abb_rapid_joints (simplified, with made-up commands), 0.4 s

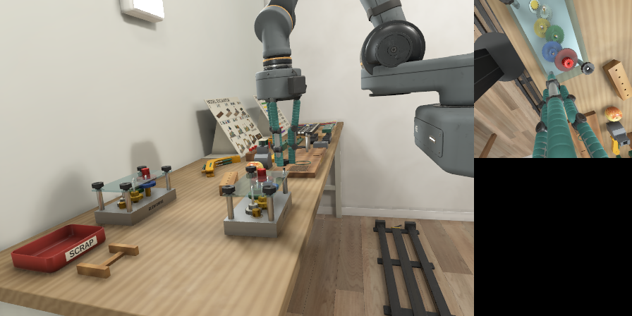R joints 27 -28 10 142 -8 33 -118, 423 -65 914, 0 1 -100, 94 34 0, 24. Torso joints 744. Base. Camera 268 638 1062, 35 -92 -19, -94 -34 -8
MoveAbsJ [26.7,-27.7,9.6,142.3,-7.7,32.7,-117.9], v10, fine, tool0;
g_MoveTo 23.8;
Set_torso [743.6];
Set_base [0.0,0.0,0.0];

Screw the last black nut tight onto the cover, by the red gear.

MoveAbsJ [27.1,-28.4,10.3,142.2,-7.5,32.1,-120.6], v10, fine, tool0;
g_MoveTo 0.3;
